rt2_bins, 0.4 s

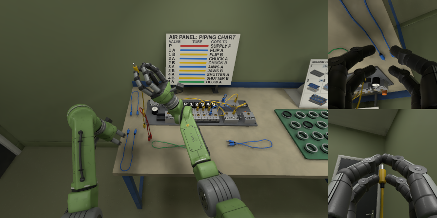R 598 78 440, 16 63 76, 95 -31 6, 0, tips 18 -6 147, 18 6 148, -18 12 147, -18 -12 146. L 534 219 126, 34 -17 -93, 46 89 1, 21, tips 18 19 147, 18 -18 147, -18 -19 147, -18 18 147. Base. Head 0 46. Camera 114 1 743, 70 0 -72, 0 -100 0

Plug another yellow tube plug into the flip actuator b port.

0 131 130 124 124 129 132 255 128 128 128 128 128 128 128 128 128 128 128 128 123 105 111 124 122 127 211 128 128 128 128 128 128 128 128 128 128 128 128 128 128 128 128 128
